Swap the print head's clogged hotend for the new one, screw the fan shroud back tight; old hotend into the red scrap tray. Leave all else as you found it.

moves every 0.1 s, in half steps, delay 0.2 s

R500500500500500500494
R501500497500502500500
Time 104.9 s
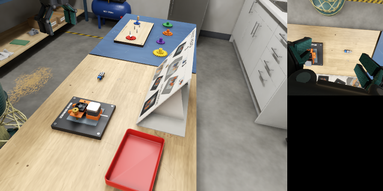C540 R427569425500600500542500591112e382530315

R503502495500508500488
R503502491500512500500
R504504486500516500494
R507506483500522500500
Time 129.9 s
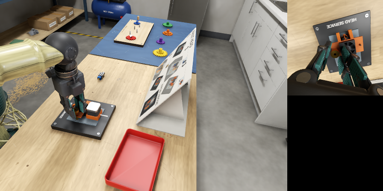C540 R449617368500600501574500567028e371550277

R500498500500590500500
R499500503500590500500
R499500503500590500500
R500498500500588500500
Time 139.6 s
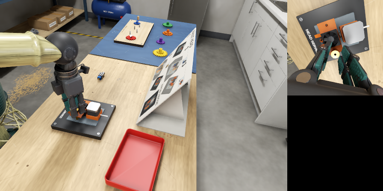C540 R449616368500600500562500422028e364529288

hold
hold
hold
R500500500500500500472
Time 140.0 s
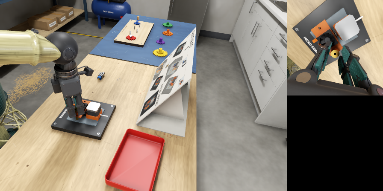C540 R449616368500600500548500412028e363527290

hold
hold
hold
hold
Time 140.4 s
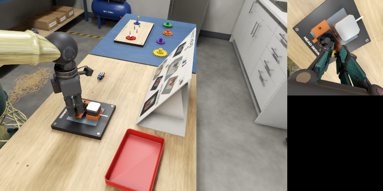C540 R449616368500600500548500412018e363527290

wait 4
R500500500500486500500
R500500500500452500500
R500500500500426500500
R500500500500416500500
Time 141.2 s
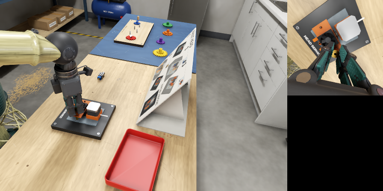C540 R449616368500600500556500417017e363528289

R500498500502414499500
R500498500502414499500
R500498500502414499500
R500498500502414499500
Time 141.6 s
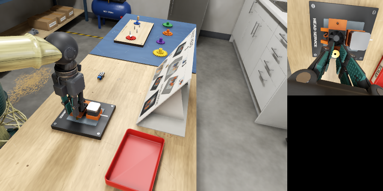C540 R449616368500600501594500467017e366536283

R500498500500414500500
R500498500500414500500
R500498500502414499500
R500498500502414499500
